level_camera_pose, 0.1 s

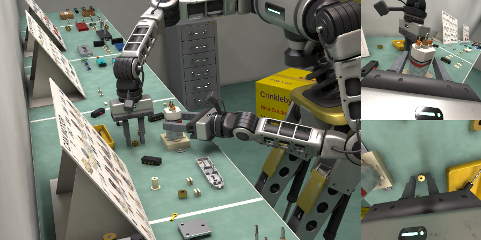R -173 626 1446, 0 100 0, -96 0 -27, 28. L -62 572 1435, -90 3 44, 44 0 90, 64. Base. Camera 642, -3 37 93, 100 8 0
R457657612500600500404500473028 L485643609410503544544500590064 B500500500

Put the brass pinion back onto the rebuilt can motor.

R456657611500600500404500473022
